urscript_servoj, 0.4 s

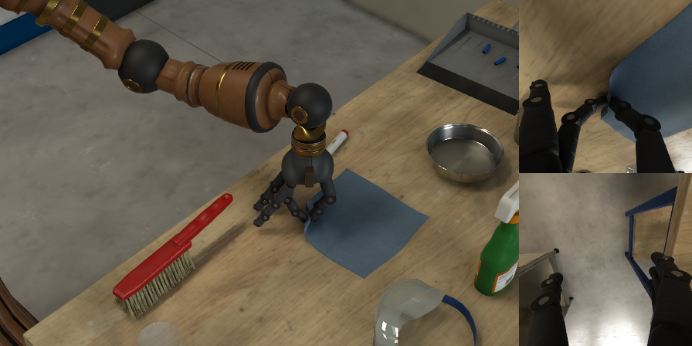R joints 53 0 61 0 -114 -90, 699 -237 1004, 0 0 -100, 0 100 0, 126, tips 0 -75 145, 23 74 147, 0 74 147, -23 74 147. L joints 40 26 59 -154 98 33, 650 464 901, 8 -9 -99, 70 71 -1, 0, tips 0 13 146, 23 -88 141, 0 -4 147, -23 -88 141. Torso joints 807. Camera 1366 -373 2056, -51 51 -69, 72 70 -1
servoj([0.9189, -0.0001, 1.0721, 0.0000, -1.9914, -1.5702]) # right
rq_move(0) # right
set_thumb([0.000, -0.075, 0.145]) # right
set_index([0.023, 0.074, 0.147]) # right
set_middle([0.000, 0.074, 0.147]) # right
set_ring([-0.023, 0.074, 0.147]) # right
servoj([0.7041, 0.4565, 1.0233, -2.6839, 1.7109, 0.5743]) # left
rq_move(255) # left
set_thumb([0.000, 0.013, 0.146]) # left
set_index([0.023, -0.088, 0.141]) # left
set_middle([0.000, -0.004, 0.147]) # left
set_ring([-0.023, -0.088, 0.141]) # left
set_torso([0.807])

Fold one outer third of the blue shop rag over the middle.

servoj([0.8110, 0.4698, 0.8815, -2.7176, 1.6658, 0.6189]) # left
rq_move(254) # left
set_thumb([0.000, 0.007, 0.144]) # left
set_index([0.023, -0.092, 0.138]) # left
set_middle([0.000, 0.004, 0.144]) # left
set_ring([-0.023, -0.092, 0.138]) # left
